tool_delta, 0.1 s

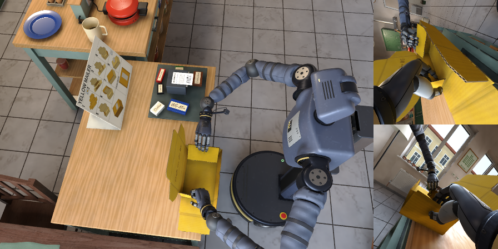R 59 1374 523, -9 73 -67, -9 -68 -73, 27, tips 15 27 124, 21 69 125, 4 69 126, -12 67 122, -27 66 109. L -3 1402 278, -61 78 14, -20 3 -98, 14, tips 15 -26 125, 15 -67 125, 7 -43 73, -10 -40 66, -21 -39 59. Base. Camera 2304, -2 90 43, 100 3 0

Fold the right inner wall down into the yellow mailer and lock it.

R500499501500500500501t500500500i499500500m500499499r500498499l500500500 L500500507500500500486t503477492i504523492m500500498r500500497l500500498 B500500500
